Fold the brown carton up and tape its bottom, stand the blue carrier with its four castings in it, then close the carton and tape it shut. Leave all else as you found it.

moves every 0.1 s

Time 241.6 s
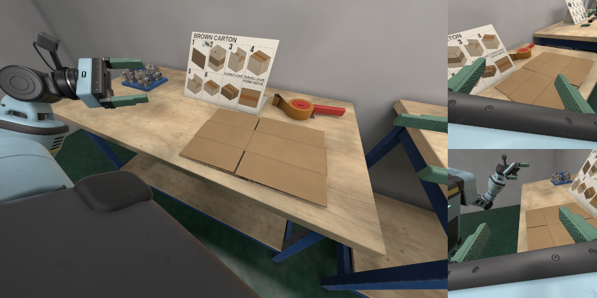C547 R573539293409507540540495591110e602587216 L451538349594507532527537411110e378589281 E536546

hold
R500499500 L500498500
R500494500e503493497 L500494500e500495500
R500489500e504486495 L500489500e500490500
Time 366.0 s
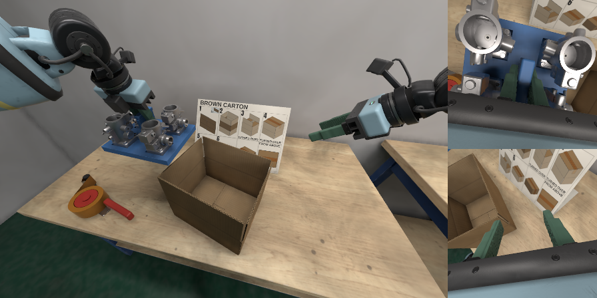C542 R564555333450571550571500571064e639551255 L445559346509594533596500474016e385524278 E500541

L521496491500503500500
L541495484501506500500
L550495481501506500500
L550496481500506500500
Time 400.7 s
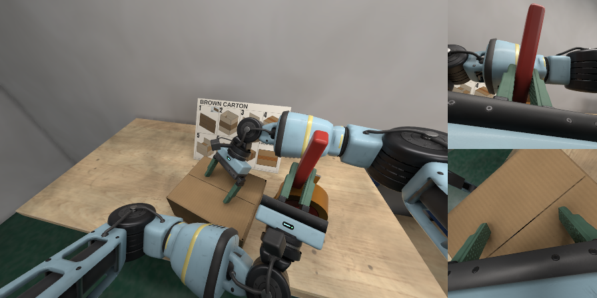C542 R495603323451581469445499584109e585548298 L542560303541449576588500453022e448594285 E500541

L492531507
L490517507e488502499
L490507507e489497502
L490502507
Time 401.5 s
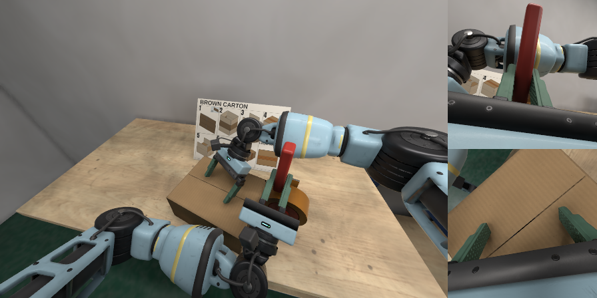C542 R495604323451581469445499584109e585548298 L535568307540449576588497452022e439596284 E500541

hold
hold
L498493502
L498487502
L499483502
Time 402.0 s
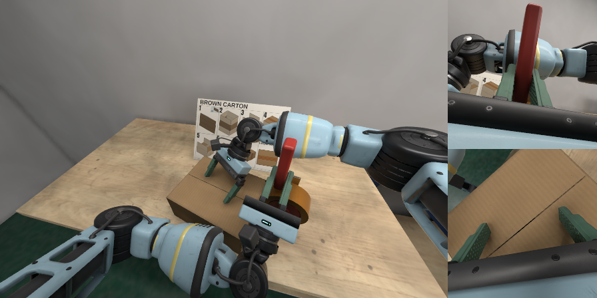C542 R495604323451581469445499584109e585548298 L535564307540449576588497452023e439595285 E500541

L499482503
L499481502e499489509
L498480502e500488509
L498478502e500488508
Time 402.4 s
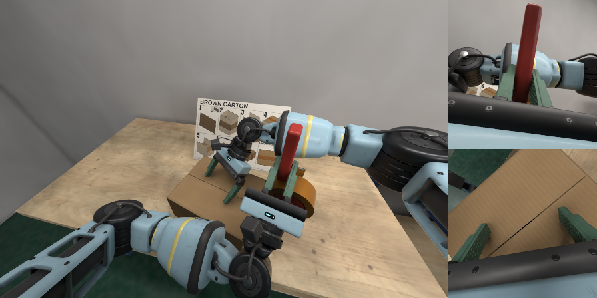C542 R495603323451581469445499584109e586548298 L535556307540449576588497452023e440592287 E500541

L498478502
L495482504
L492489506500500499500
L488496508
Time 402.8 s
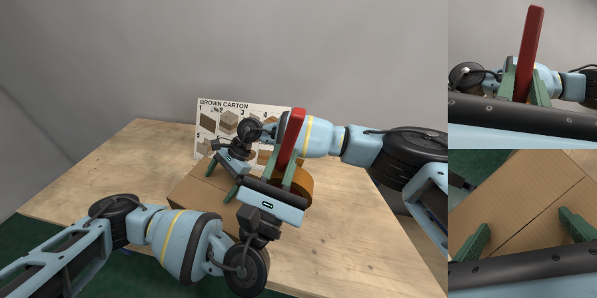C542 R495603323451582469445499584109e586548298 L532550308540448576588498452022e439589289 E500541

L486503508500500498500
L487506508
L489507507
L493504505499500499500
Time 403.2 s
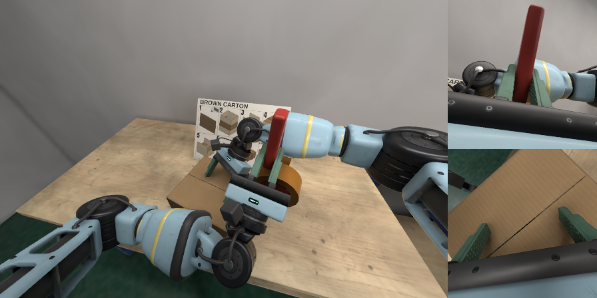C542 R495603323451582469445499584109e586548298 L527552311539448576588498452022e432589288 E500541

hold
hold
R500498501499500498460 L500503501
R503491504499499498460 L499504501
R515490515500497499460 L498504502
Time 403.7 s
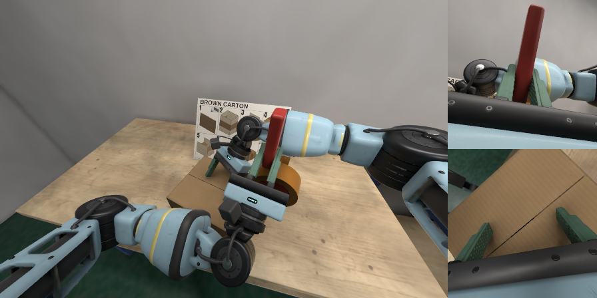C542 R496602323452582468445500583095e585547298 L527552311539448576588497452022e432589288 E500541

R527495525500494499469 L498504502499500499500
R533500530500493499500 L498504502
R532502528501494499500 L497503503499499498500
R520504517501496499500 L497503503499499498500
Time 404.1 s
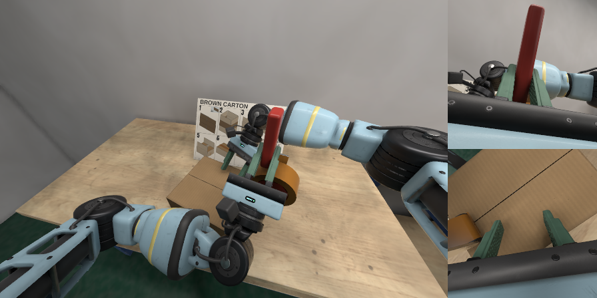C542 R509601335456583465438500578064e586548298 L526552312538448576588496453022e431590288 E500541

R507507506 L497504502498500498500e498499500
R500510501 L492503504498500497500
R500511500 L487503508497500495500
R500508500 L476504514495500492500
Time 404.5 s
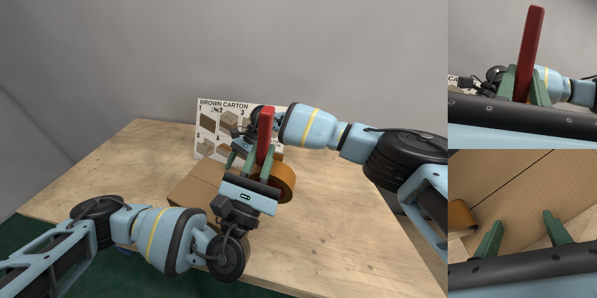C542 R510603337457583465436499577063e585550298 L523552314536448577588491453022e429589288 E500541

L464505520494500490500
L456507525493500489500e463501491
L451508528492500488500e460498490
L450510530492499488500e458497487
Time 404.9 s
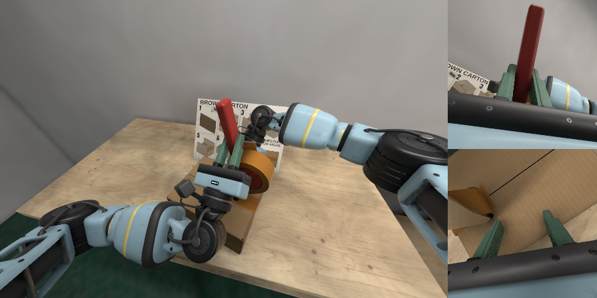C542 R510603337456583465436499577063e585550298 L505552323527450582584470454022e414589285 E500541

L450512530493499489500e459496484
L450513529494500490500e459494482
L449514528494500491500e459493481
L449514529495499492500e461491480
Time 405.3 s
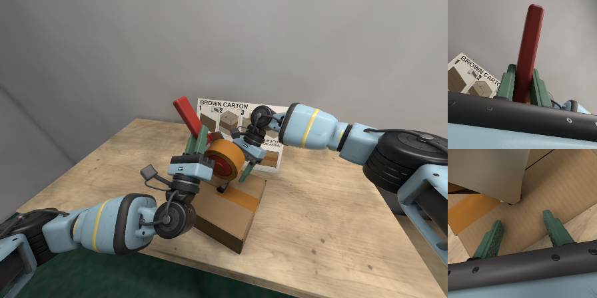C542 R510603337456583465436499577063e585550299 L483555335518454587576450458022e398587278 E500541

L450515529495499493500e464489480
L450516529494500493500
L450517529494500492500
L450517528495499492500
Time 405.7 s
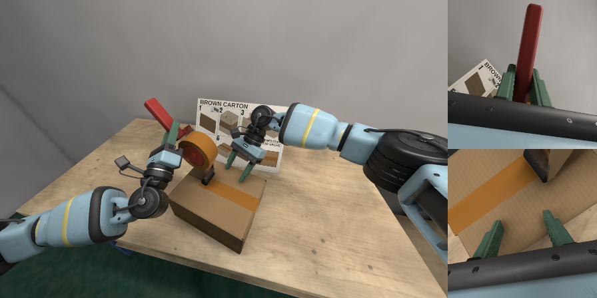C542 R510603337456583465436499577063e585550298 L462560346511460591566435463022e384583269 E500541

L451517527495499492500e477488482
L454516526495500494500
L458514525496500495500
L460514523497500495500
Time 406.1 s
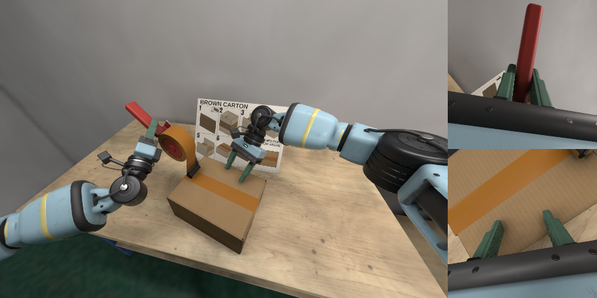C542 R510603337456583465436499577063e585550298 L442565357506466594556423469022e376578262 E500541

L463514521497499495500
L473516515497499497500
L485513509498500496500
L498511502498500496500
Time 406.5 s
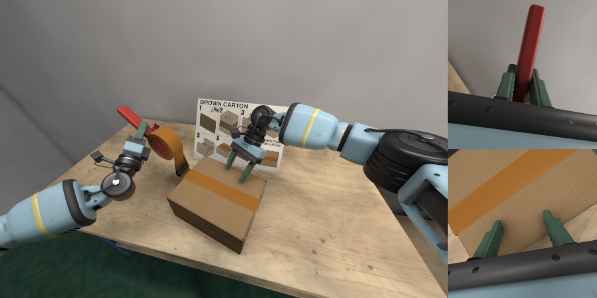C542 R511603336456583465436499577063e585550298 L430571363504469595552420472022e373578259 E500541

L506508498
L510504495e502501503
L510501495
L509500497
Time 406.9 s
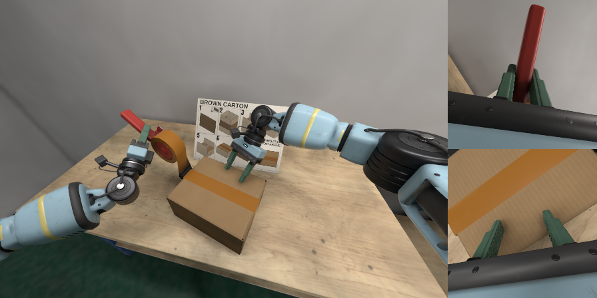C542 R510603336456583465436499577063e585550298 L434573361503470595551419472022e374579260 E500541

L507501498
hold
hold
hold
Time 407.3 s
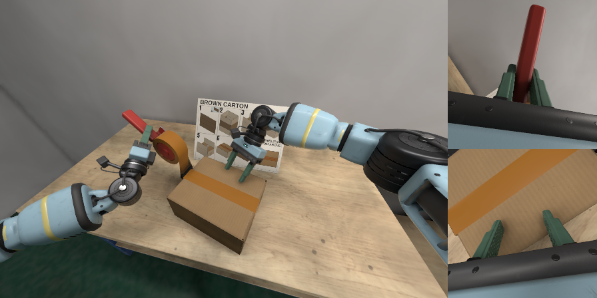C542 R511603336456583465436499577063e585550298 L435573360503469595553420472022e375579260 E500541

L502509500
L502517500
L502519500
L502516500
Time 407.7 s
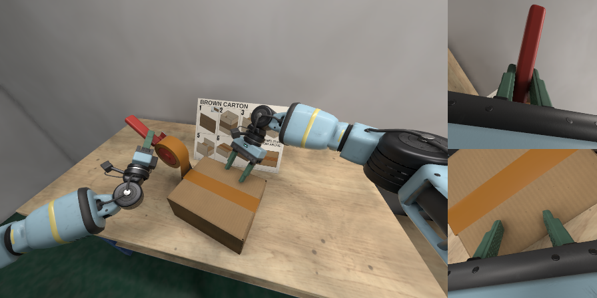C542 R511603336456583465436499577063e585550298 L435579360504469595553420472022e376582260 E500541

L502513500
L503508500499501498500
L510497496502501502500
L517487492504500508500
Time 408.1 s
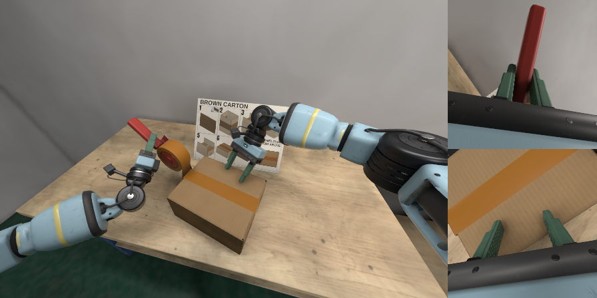C542 R511603336456583465436499577063e585550298 L438580359506466594557424469022e377583260 E500541

L520483491506500511500
L519484491506500510500
L512490494504500506500
hold
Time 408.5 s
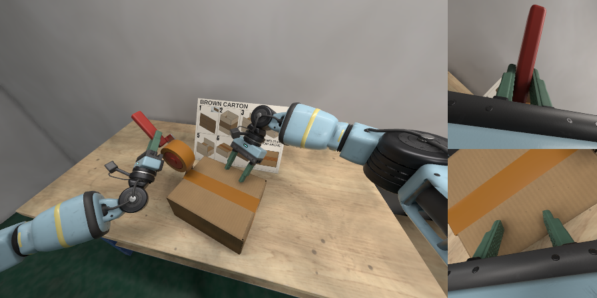C542 R510603336456583465436499577063e585550298 L444575356511460591568436464022e377583261 E500541

L501500501
hold
L498499502e499496502
R500507500 L484493509
R500505500 L473485517499501499500
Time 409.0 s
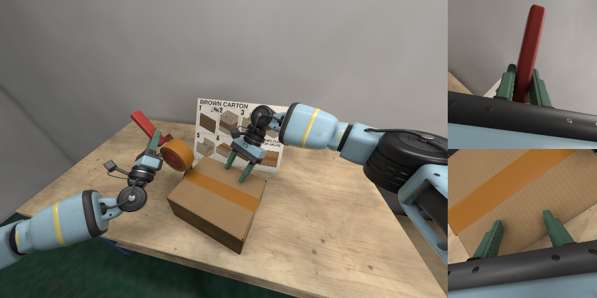C542 R510603336456583465436499577063e585550298 L441573357511460591567435464022e376581261 E500541

R500496500 L485480516499506503500
R500486500 L507478510499511506500
R500477500500504500500 L520477506499513508500
R502476499500508501500 L522479503499513509500
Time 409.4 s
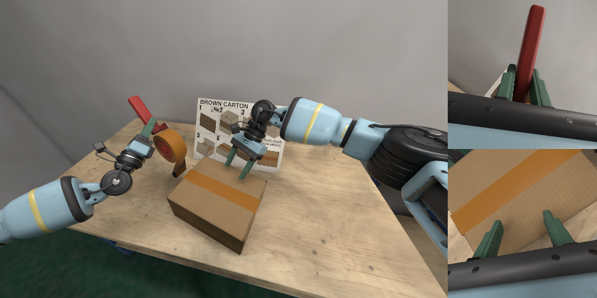C542 R510598336456583466438500579064e586547298 L442564362527463589567440455022e373573260 E500541

R503479499500513502500e520487494 L519483502499512509500
R505482500500517502500e524487492 L516487501498510508500
R508483500500518503500e528489489 L514490501498509508500
R510483499500519503500 L512491500498509508500
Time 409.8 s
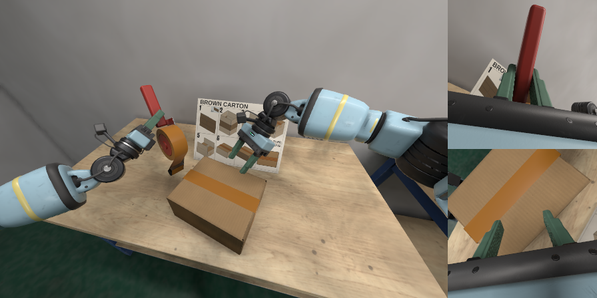C542 R513589336447581477458498591064e597542294 L449559362546470584566449445022e371568261 E500541

R512483498499519503500 L510492499498509508500
R514483499500518503500 L509492497498508509500
R517483499500518502500 L509494497497508509500
R519482499500519502500 L508495496497508509500
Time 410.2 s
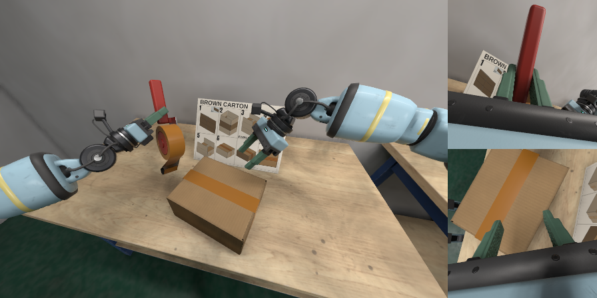C542 R519582336439579494486497599064e609537287 L453556361560480578565456438022e370564261 E500541

R521482499500519503500 L506496497497507509500
R524482498500518503500 L504498497496507510500
R526483498500518502500 L502498498496506510500
R527482499500518502500 L500500497496505510500
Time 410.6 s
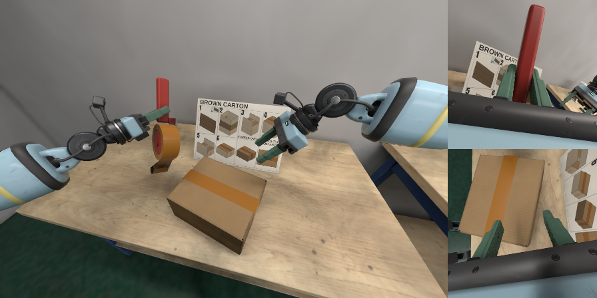C542 R529574335437577512514496599064e621533277 L455555360570494571565463433022e369563261 E500541

R529482499500518503500e524490472 L499500496496505510500
R531482498500518503500e523490470 L498500495495505511500
R533481498500518502500 L497501495495504511500
R535481498500518502500 L496501495495504511500
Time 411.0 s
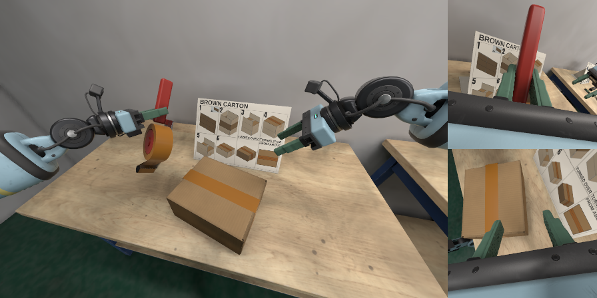C542 R543565335439574530541497591064e631529264 L454555358574510566565470431022e368559261 E500541

R537481499500518502500 L494502495495504511500
R538482499500518502500 L492503495495503511500
R538482499500518502500 L490503494494502511500
R535483499500516502500 L487503493494502512500
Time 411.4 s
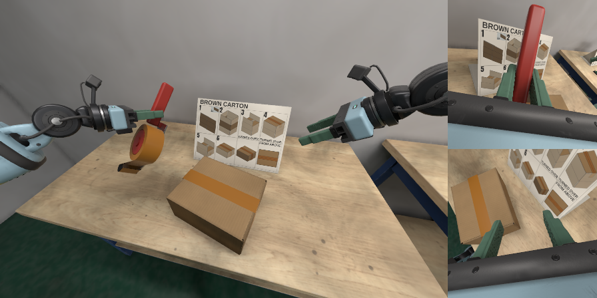C542 R560557334447572546565499576064e639530251 L451556355574527561567476429022e367555260 E500541

R521489499500510501500 L483503492493502514500
R507497500 L479504491491501516500
L474504490491499517500
L472504488491499517500
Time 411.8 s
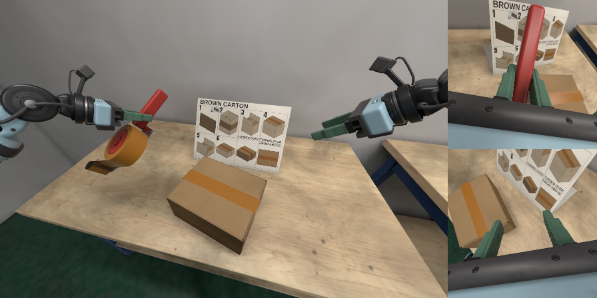C542 R565554334451571550571500570064e641531247 L442558351566550556570484431022e366549258 E500541

R500500499 L470503486490498517500
L467501486490497516500
L465500485490496516500
L464500483490496516500
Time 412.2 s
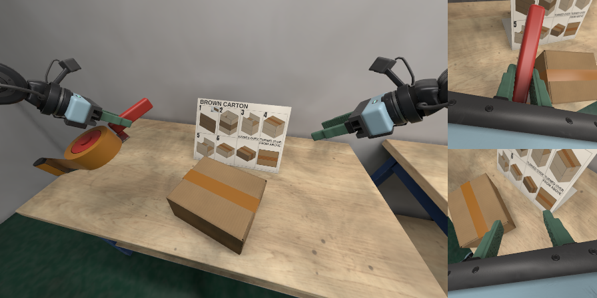C542 R565554333451571550571500570064e641531248 L428559345550571549576492435022e364545255 E500541

L463498481489495516500
L464497481490494515500
L477497488494496509500
L493499496497499503500
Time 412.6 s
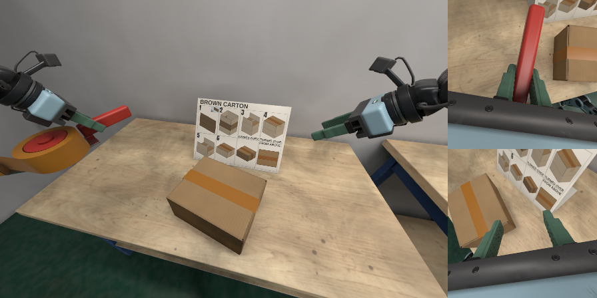C542 R565554333451571550571500570064e641531248 L414558338531585543581500441022e363541253 E500541

hold
L501500500
L500499499499500501500
hold
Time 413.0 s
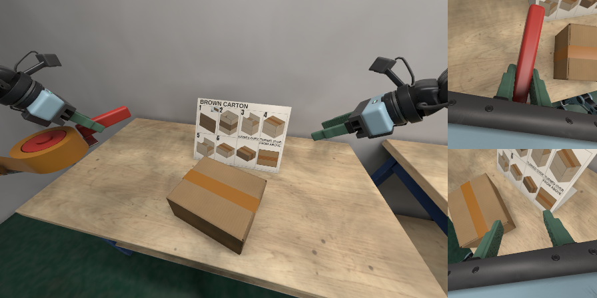C542 R565554333451571550571500570064e641531248 L414558338531585542581500441022e363541253 E500541

B500499498
B502496491
B503492481
L502500500498500501500 B505487471
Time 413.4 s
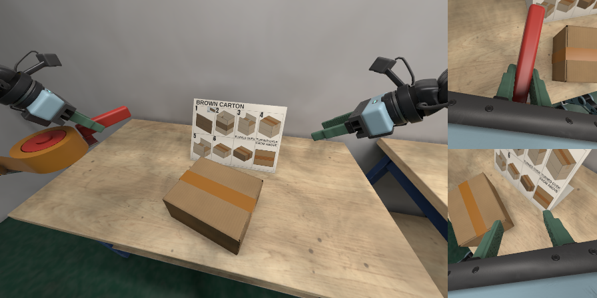C542 R565554333451571550571500570064e641531248 L414558338531585542581500441022e363541253 E500541

L502499500 B506483461
B507479452
B508475445
B509472438
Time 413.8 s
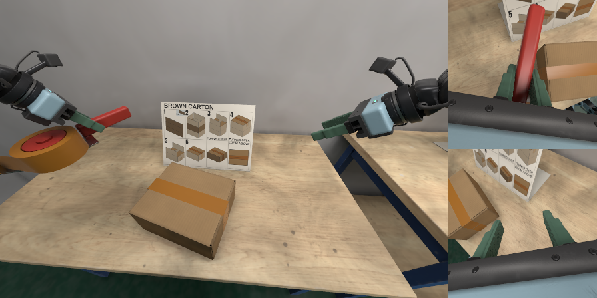C542 R565554333451571550571500570064e641531248 L414558338531586542581500441022e364541254 E500541

B509470432
B510468427
B511466424
B511465422
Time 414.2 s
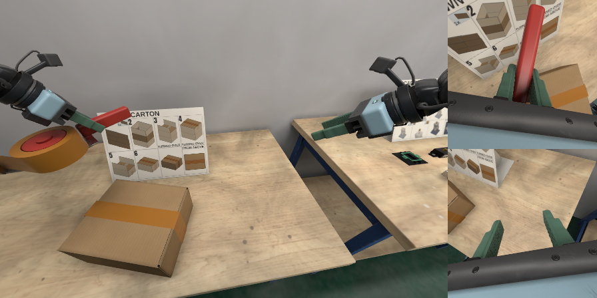C542 R565554333451571550571500570064e641531247 L414558338531586542581500441022e363541254 E500541

B510465421
B510465421
B511465423
B511467426
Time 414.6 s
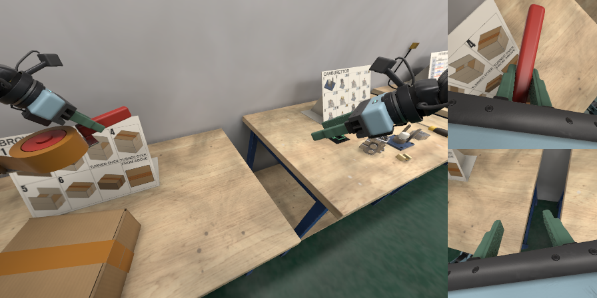C542 R565554333451571550571500570064e641531248 L414558338530586542581500441022e363541254 E500541

B510469430
B509471435
B508474441
B507478449
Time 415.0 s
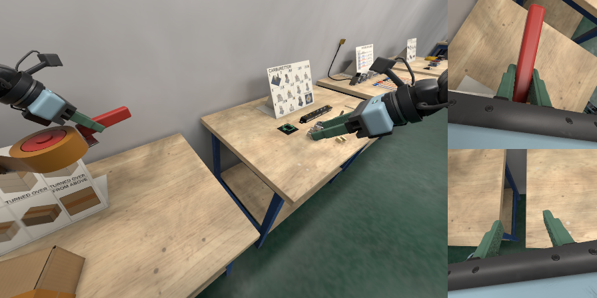C542 R565554333451571550571500570064e641531247 L414558338530586542581500441022e363541253 E500541

B506481457
B505485466
B504490476
B502494486
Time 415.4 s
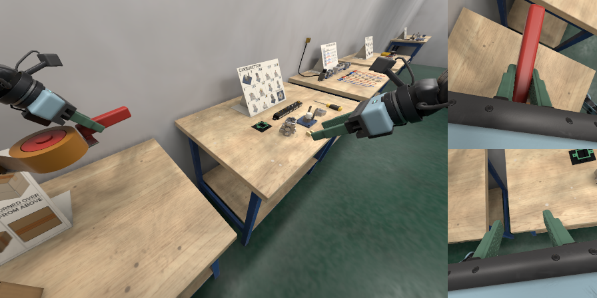C542 R565555333450571550571500570064e640531248 L414558338530586542581500441022e363541253 E500541

hold
hold
hold
hold
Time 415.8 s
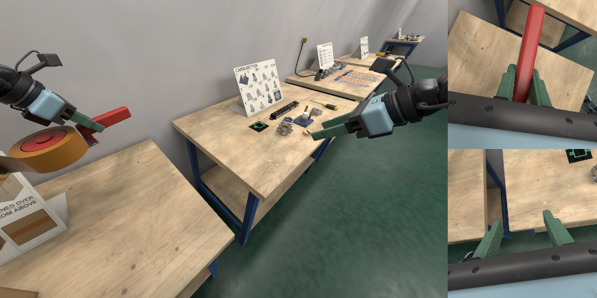C542 R565554333451571550571500570064e641531248 L414558338530586542581500441022e363541254 E500541

hold
hold
hold
L493517508498501499500
